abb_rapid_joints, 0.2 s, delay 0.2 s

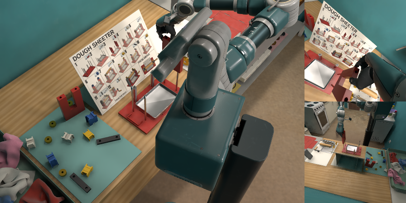R joints 65 117 -79 118 84 -49 23, 326 -497 290, -14 6 -99, 95 -28 -15, 18, tips 14 23 124, 15 66 125, 6 45 62, -10 43 56, -22 41 51. Torso joints 840. Base. Camera -39 460 1220, 25 -55 -80, -91 -41 0
MoveAbsJ [65.3,116.6,-78.7,117.8,84.2,-48.6,23.4], vmax, fine, tool0;
g_MoveTo 17.7;
Set_thumb [13.7,22.6,124.1];
Set_index [15.1,65.6,125.2];
Set_middle [6.2,45.0,62.4];
Set_ring [-10.1,43.2,55.8];
Set_little [-21.8,41.5,51.3];
Set_torso [840.4];
Set_base [0.0,0.0,0.0];

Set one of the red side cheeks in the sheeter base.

MoveAbsJ [64.7,116.0,-79.8,117.4,83.4,-47.4,23.8], vmax, fine, tool0;
g_MoveTo 2.9;
Set_thumb [18.0,61.5,108.3];
Set_index [21.6,29.9,107.4];
Set_ring [-10.2,43.5,55.5];
Set_little [-21.2,40.7,51.6];
Set_base [0.0,-0.2,0.0];
